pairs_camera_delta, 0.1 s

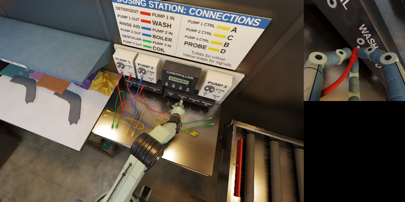R 210 17 1058, 32 -56 76, 90 -6 -43, 11, tips 0 -14 146, 12 7 146, -12 6 145. Base. Camera 1909, -2 -48 -88

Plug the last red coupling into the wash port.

position x=+1 y=-1 z=+2 rotation rx=+0.2 ry=-0.4 rz=-0.5 grip=-11 thumb thumb_x=+0 thumb_y=+6 thumb_z=-3 index index_x=-6 index_y=-3 index_z=-3 middle middle_x=+6 middle_y=-4 middle_z=-3 | base forward=+0 left=+0 turn_left=+0.0
